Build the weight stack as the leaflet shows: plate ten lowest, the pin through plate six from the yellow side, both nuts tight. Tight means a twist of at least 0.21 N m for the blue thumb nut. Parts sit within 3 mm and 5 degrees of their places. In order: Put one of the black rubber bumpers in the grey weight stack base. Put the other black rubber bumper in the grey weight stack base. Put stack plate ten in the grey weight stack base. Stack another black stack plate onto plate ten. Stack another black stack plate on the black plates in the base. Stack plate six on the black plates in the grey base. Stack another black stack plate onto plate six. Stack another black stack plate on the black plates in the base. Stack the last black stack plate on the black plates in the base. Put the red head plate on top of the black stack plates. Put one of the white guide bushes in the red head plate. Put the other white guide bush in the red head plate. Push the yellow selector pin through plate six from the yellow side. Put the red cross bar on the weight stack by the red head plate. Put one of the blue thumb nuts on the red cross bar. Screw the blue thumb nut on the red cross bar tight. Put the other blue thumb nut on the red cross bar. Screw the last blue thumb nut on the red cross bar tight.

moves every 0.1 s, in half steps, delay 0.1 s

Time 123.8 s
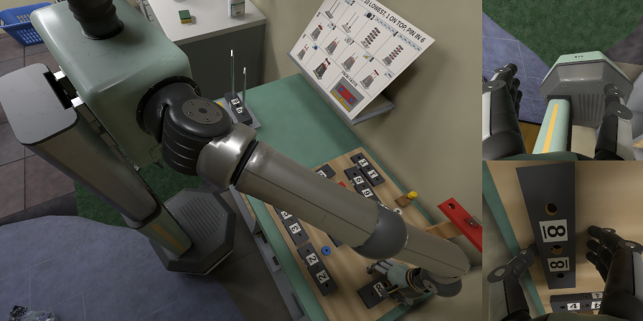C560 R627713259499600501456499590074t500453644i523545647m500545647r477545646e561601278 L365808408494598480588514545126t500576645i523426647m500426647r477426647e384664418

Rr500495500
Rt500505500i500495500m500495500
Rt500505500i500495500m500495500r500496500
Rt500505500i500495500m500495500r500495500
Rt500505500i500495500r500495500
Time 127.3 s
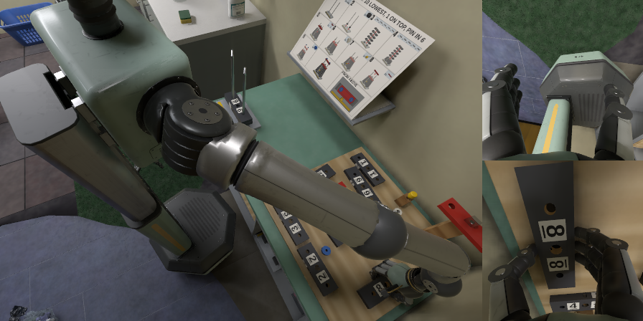C560 R627713259499600502455498589049t500456644i523524646m500523647r477524646e561601278 L365808408494598480588514545126t500576645i523426647m500426647r477426647e383664418

Rt500527496i500486496m500483495r500487497
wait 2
R493496504
R491486505
R489466513
R484446528
R475436555499500498500
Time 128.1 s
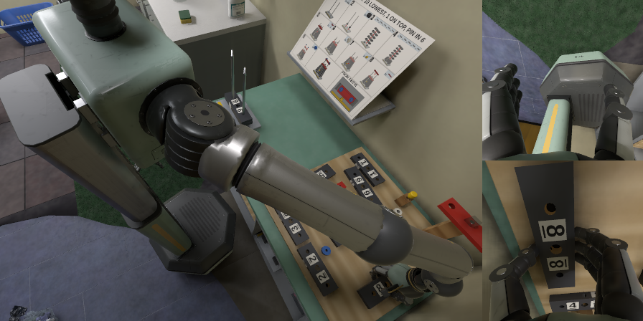C560 R627710261499600502455498589049t500456645i523523646m500522647r477524646e560595273 L365807408494598481588514545126t500576645i523426647m500426647r477426647e383665418

R463434578499496498500
R456440597500492500500
R451448602500488500500
R450452603498482501500
R448452604498478501500
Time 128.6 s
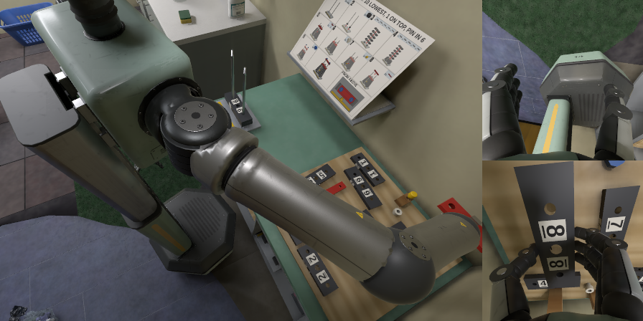C560 R616696282500600502449498586049t500456645i523523646m500522647r477524646e555586262 L365808408494598480588514545126t500576645i523426647m500426647r477426647e383664418

R447452602500476500500
R446454600500476500500
R445454599500476500500
R443454600500476500500
R443456600500476500500
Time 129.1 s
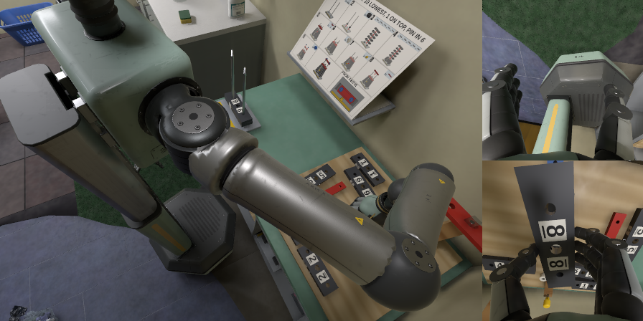C560 R602685309500600502432498573049t500456645i523523646m500522647r477524646e555584263 L365808408494598481588514545126t500576645i523426647m500426647r477426647e383664418

R444456597500476500500e516486519
R444456597500476500500e517484527 Le491494520
R442454598500476500500e517484532
R440454599500476500500e517486536
R442454598500476500500e518476545
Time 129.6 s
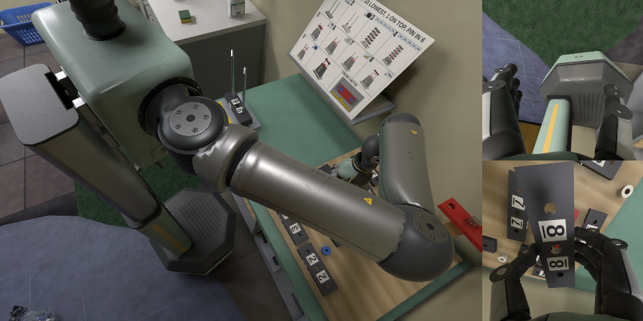C560 R586674334499600502417499556049t500456645i523523646m500522647r477524647e562580274 L365808408494598480588514545126t500576645i523426647m500426647r477426647e384664418

R440454599500476500500e520458556
R442452598499476498500e518440561 Le491494520
R442450598499476498500e513446564
R441452596498476501500t500526495r500486495e508448563
R442452598500476500500e502448569
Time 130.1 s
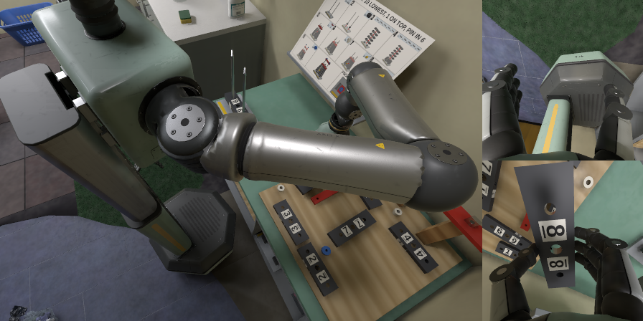C560 R571662360500600501407499536049t500456645i523523646m500522647r477524646e568567297 L365808408494598480588514545126t500576645i523426647m500426647r477426647e383664418

R444450597500476500500e497450565
R445450599500476500500e490446569
R447452597500476500500e483446569
R446452596499476498500e481454565
R446452596499476498500e479464562
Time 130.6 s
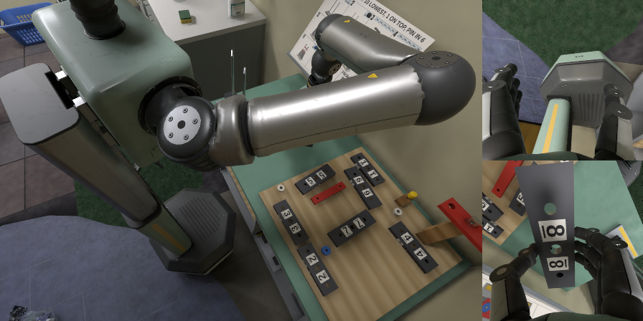C560 R555650385499600501401499514049t500456645i523523646m500522647r477523646e564553324 L365808408494598481588514545126t500576645i523426647m500426647r477426647e383665418

R446452593500476500500e475468559
R446454593502476499500e471470557
R444454597502476499500e465468558
R443456595500478500500e452454559
R441458596500476500500e445452559
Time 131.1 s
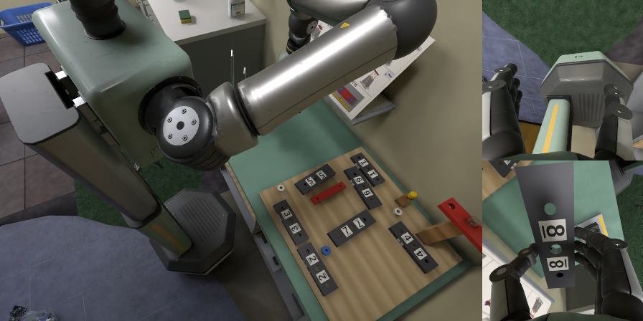C560 R540639410499600501400499491049t500456645i523523646m500522647r477523646e552545348 L365808408494598480588514545126t500576645i523426647m500426647r477426647e383664419

R441460596501476497500e445464556
R437466594501478497500e447478555
R436470592500478500500e445482552
R432478588500476500500e441486549
R428486583502476499500e443492546
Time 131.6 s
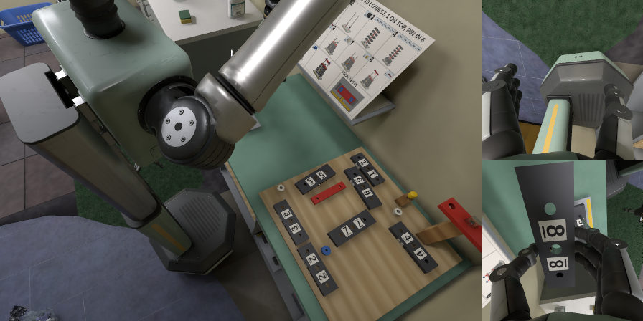C560 R523630435499600500405500470049t500456645i523523646m500522647r477523646e532541370 L365808408494598480588514545126t500576645i523426647m500426647r477426647e383664419

R434496568502480499500e453496535
R449500552502486499500e468496521
R472502531500492500500e489494502
R489500516e507490489
Re517486482
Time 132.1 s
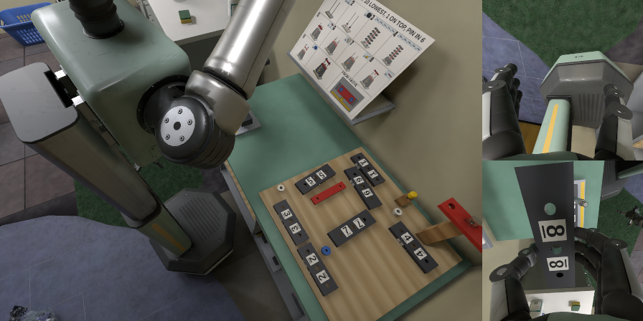C560 R509630448500600500410500456049t500456645i523523646m500522647r477523646e520543380 L365808408494598480588514545126t500576645i523426647m500426647r477426647e383664419

R500494504502500499500
hold
hold
R488498500
R478498495
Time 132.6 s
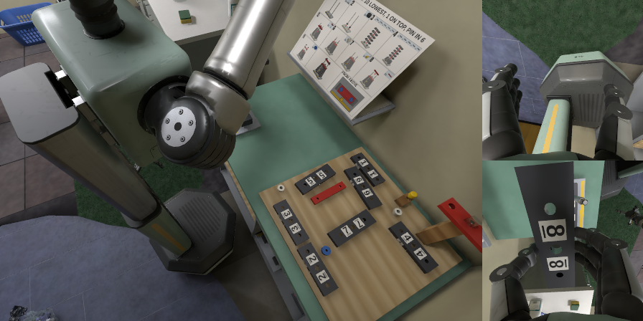C560 R509630448500600501410500456049t500456645i523523646m500522647r477523646e520542379 L365808408494598480588514545126t500576645i523426647m500426647r477426647e383664418

R463500485
R454504481
R457512484
R472518491
R487526498
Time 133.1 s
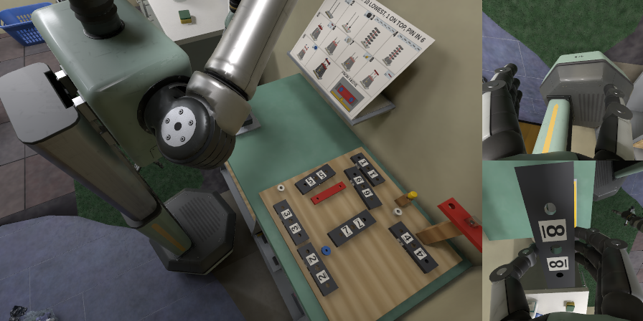C560 R499633443500600501410500456048t500456645i523523646m500522647r477523646e522543379 L365808408494598480588514545126t500576645i523426647m500426647r477426647e383664418

R498532504
R502534503i500487497
R500538504
R499550503
R499566505e524526497
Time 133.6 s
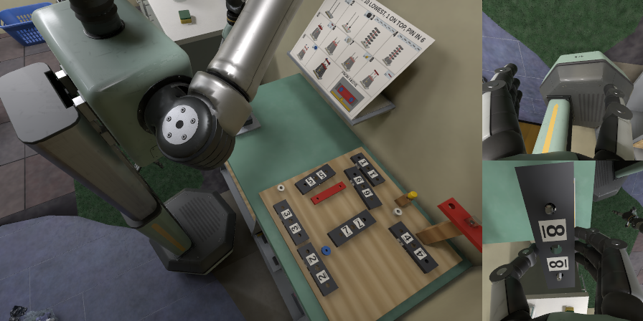C560 R498644443500600501410500456049t500456645i523523647m500522647r477523646e523550381 L365808408494598480588514545126t500576645i523426647m500426647r477426647e383664418

R498584504e523536503
R498594504e524542502
R499598503e521546504
R499598503e519554505
R498594504e518556503
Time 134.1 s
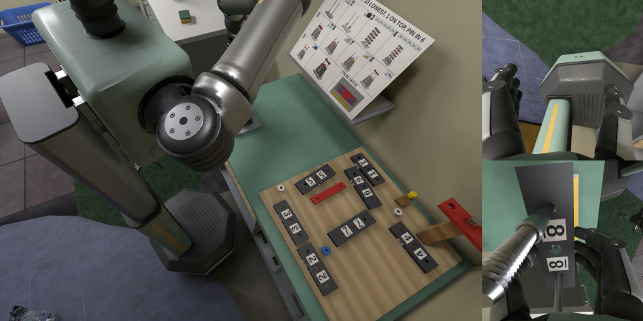C560 R498668443500600500410500456049t500456645i523523647m500522647r477523646e523565387 L365808408494598480588514545126t500576645i523426647m500426647r477426647e383664418

R498594504e522566498
R498594504e525578494
R499588505e523574491
R500572504e518550491
R500550504e515522491
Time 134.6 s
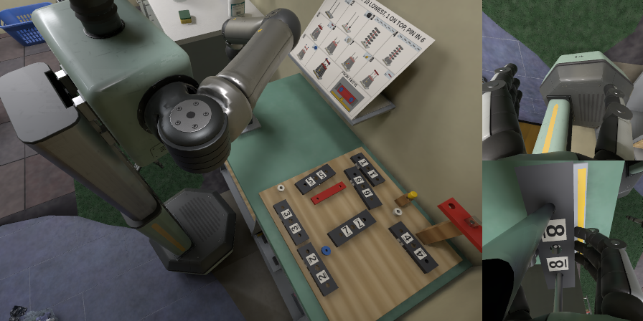C560 R498693443500600500410500456048t500456645i523523647m500522647r477523646e523586389 L365808408494598480588514545126t500576645i523426647m500426647r477426647e383664418

R500528504
R500512504
hold
hold
hold
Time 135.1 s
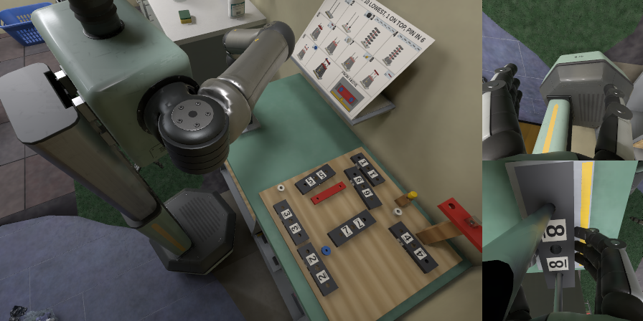C560 R498699443500600500410500456048t500456645i523523647m500522647r477523646e522589389 L365808408494598480588514545126t500576645i523426647m500426647r477426647e383664418

R500508504t500520497i500490497m500488496r500490497
Rt500507500i500497499m500496499r500497499
Rt500499500i500501500m500501500r500501500
hold
Ri500501500m500501500r500501500
Rt500499500i500501500m500501500r500501500
R500506504t500498500i500503500m500503500r500503500
Rt500494500i500508500m500509500r500509500
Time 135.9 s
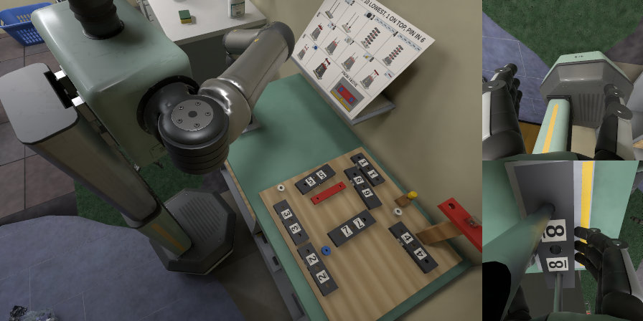C560 R498699443500600501410501456054t500453645i523526647m500524647r477526646e522589389 L365808408494598480588514545126t500576645i523426647m500426647r477426647e383664418

Rt500490500i500514500m500515499r500515500
Ri500517500m500517499r500517500
Rt500495500i500514500m500515500
Rt500499500m500509500
Rt500502500
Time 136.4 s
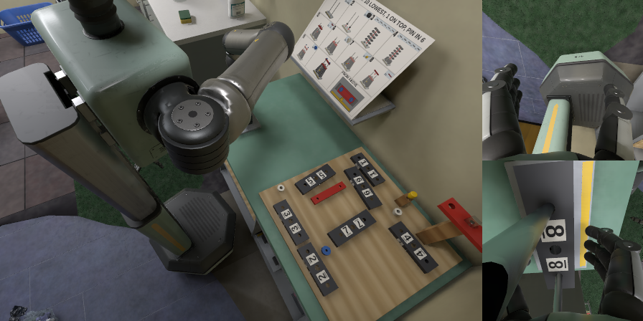C560 R498699443501600501410501456083t500444645i523544647m500544647r477544646e522589389 L365808408494598480588514545126t500576645i523426647m500426647r477426647e383664419

Rt500503500
Rt500503500
R500500504t500503500
R500492504t500503500
R500472504t500504500
R500450504
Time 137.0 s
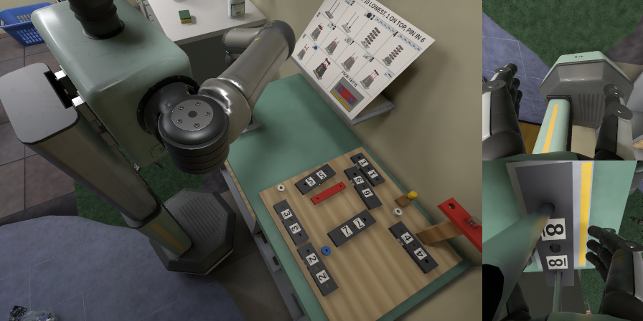C560 R498696443501600501410501456079t500449645i523545647m500545647r477545646e523587389 L365808408494598480588514545126t500576645i523426647m500426647r477426647e383664419

R500422504t500504500
R500400504
R500388504
R501384506
R500384504t500501500e523410468
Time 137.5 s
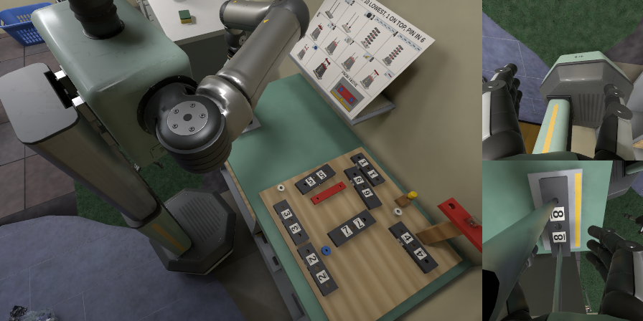C560 R498668443500600501410501456076t500452645i523546647m500545647r477545646e527569386 L365808408494598480588514545126t500576645i523426647m500426647r477426647e383664419

R502384503
R503388501e514410461
R509400495e513408455
R522432475
R537476452
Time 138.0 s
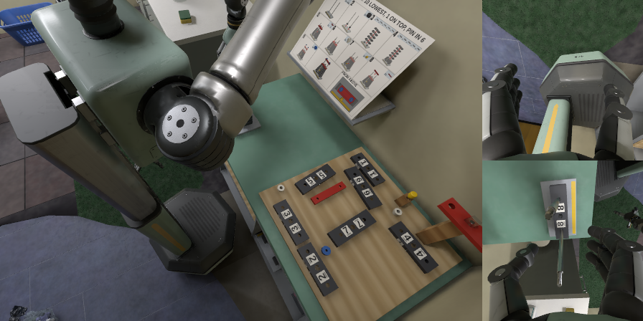C560 R500640440501600501410501456076t500452645i523546647m500545647r477545646e527548378 L365808408494598480588514545126t500576645i523426647m500426647r477426647e383664418

R553512433498504501500
R561536423498508501500
R564546417498514501500
R563544415500522500500e587512403
R566546411500528500500e580514396
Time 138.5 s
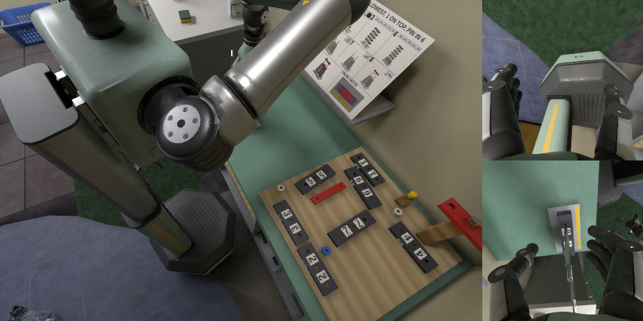C560 R516648418500600501406500466076t500452645i523546647m500545647r477545646e547551361 L365808408494598481588514545126t500576645i523426647m500426647r477426647e384664418

R569546409498530501500
R570548411498532501500
R572546414497532499500
R571544416497530499500
R569544417498530501500e541522377
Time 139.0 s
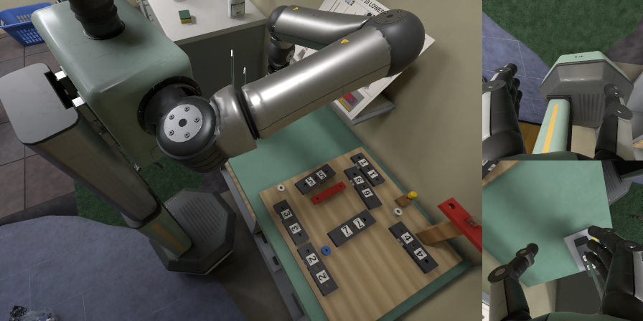C560 R535659393500600500400500495076t500452645i523546647m500545647r477545646e563559337 L365808408494598481588514545126t500576645i523426647m500426647r477426647e383664419

R571546416500530500500e534522370
R572544417500530500500e527536367
R573544416499532498500
R573544416497530499500
R573542419499530498500
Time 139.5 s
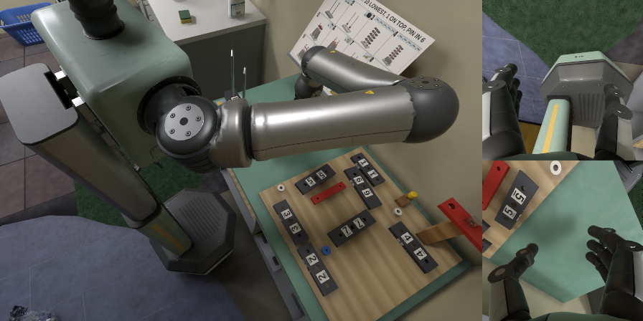C560 R554671369500600500403500523076t500452645i523546647m500545647r477545646e569568310 L365808408494598481588514545126t500576645i523426647m500426647r477426647e383664418

R574544418500532500500
R574544418500530500500
R574542418499530498500
R574544418499530498500
R578544416499532498500e470540404
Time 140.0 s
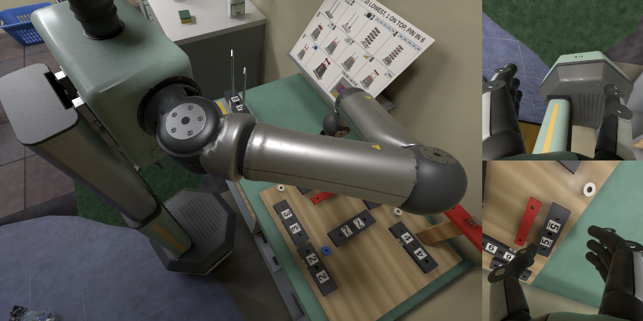C560 R574682346500600501413500550076t500452645i523546647m500545647r477545646e566576286 L365808408494598481588514545126t500576645i523426647m500426647r477426647e383664418

R577544414500532500500
R575544415500530500500
R575544420500530500500
R574544421499530498500
R574542421499532498500
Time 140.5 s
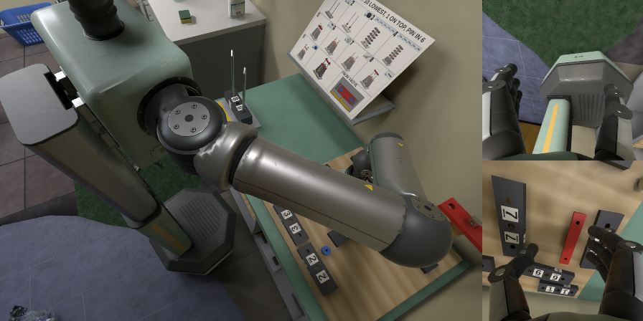C560 R595694322500600501431499572076t500452645i523546647m500545647r477545646e561583273 L365808408494598481588514545126t500576645i523426647m500426647r477426647e383664418

R568540424499530498500
R559534434499526498500
R546528452500520500500
R528518474500510500500
R513508490
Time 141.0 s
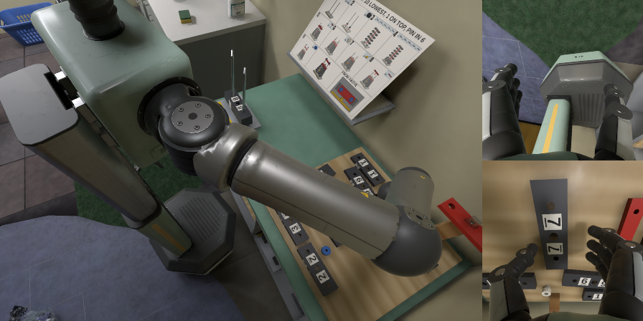C560 R609702306500600501447499585076t500452645i523546647m500545647r477545646e561587272 L365808408494598481588514545126t500576645i523426647m500426647r477426647e383664418

hold
R499502503
hold
hold
R499510505500502500500
R499520505501504502500
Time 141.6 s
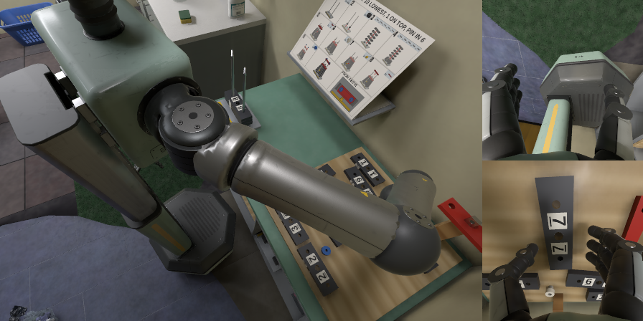C560 R609703306500600501448500585076t500452645i523546647m500545647r477545646e561587272 L365808408494598480588514545126t500576645i523426647m500426647r477426647e383664418

R500534504501504502500
R500544504501504502500
R499544505
R498536504502502499500
R499526503
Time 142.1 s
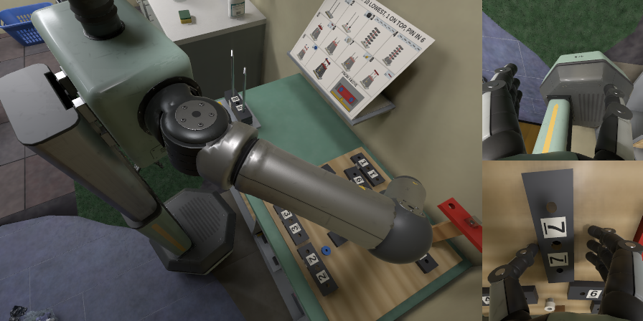C560 R609712306499600502450498587076t500452645i523546647m500545647r477545646e562591276 L365808408494598480588514545126t500576645i523426647m500426647r477426647e383664418

R499514503
hold
R500506504
Rt500502501i500499500m500499500r500498501
Rt500505501i500496500m500495500r500494501
Rt500505500
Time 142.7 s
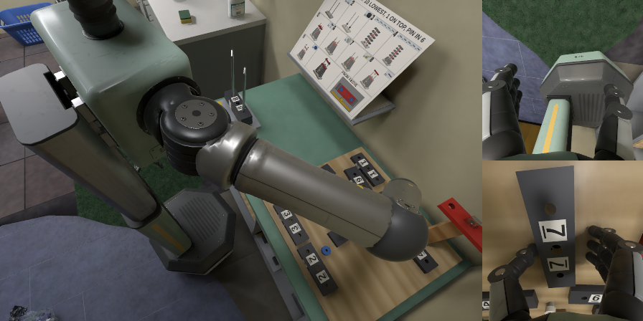C560 R609713306500600501451499587074t500453645i523545647m500544647r477543647e562592277 L365808408494598480588514545126t500576645i523426647m500426647r477426647e383664418

Ri500495500m500495500r500495500
Rt500505500i500495500m500495500r500495500
R499506505m500495500r500495500
Rm500495500r500495500
Rt500505500i500495500m500495500r500495500
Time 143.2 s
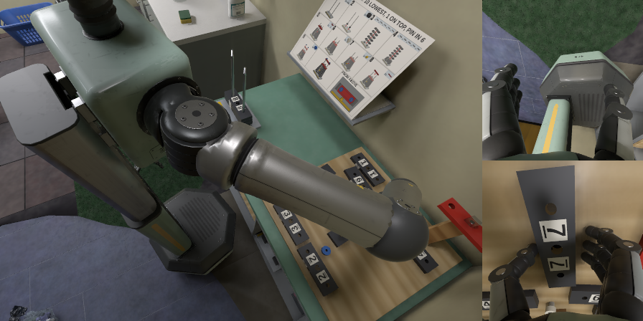C560 R609713306500600501451499587066t500453645i523541647m500537647r477535647e563592277 L365808408494598480588514545126t500576645i523426647m500426647r477426647e383664418

Ri500495500m500495500r500495500
Ri500495500m500495500r500495500
Ri500495500m500495500r500494500
Rt500505500i500495500m500494500r500494500
Rt500501500i500495500r500494500
Ri500495499m500494499r500494499
